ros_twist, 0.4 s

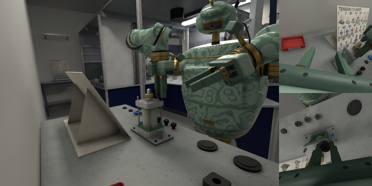R 472 -47 1017, 0 1 -100, 23 97 1, 22. L 537 118 1070, 61 -67 -43, -74 -68 0, 56. Base. Camera 893 317 1125, -64 -74 -18, -75 66 -5

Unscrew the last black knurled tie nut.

right_twist: {linear: {x: 0.000, y: -0.001, z: 0.000}, angular: {x: 0.00, y: -0.02, z: 1.38}}
right_gripper: {position: 0.000}
left_twist: {linear: {x: 0.000, y: 0.000, z: 0.000}, angular: {x: 0.00, y: 0.00, z: 0.00}}
left_gripper: {position: 0.056}
cmd_vel: {linear: {x: 0.000, y: 0.000}, angular: {z: 0.000}}
